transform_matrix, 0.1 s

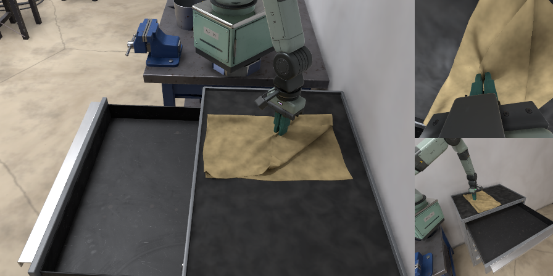R 419 -241 124, 0 0 -100, 100 2 0, 7. Camera 885 -938 850, -55 48 -68, 67 75 0
matrix: -0.018 1.000 0.000 0.419 1.000 0.018 -0.002 -0.241 -0.002 0.000 -1.000 0.124; gripper: 0.007

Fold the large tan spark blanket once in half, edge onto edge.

matrix: -0.018 1.000 0.002 0.423 1.000 0.018 -0.002 -0.240 -0.002 0.002 -1.000 0.136; gripper: 0.002
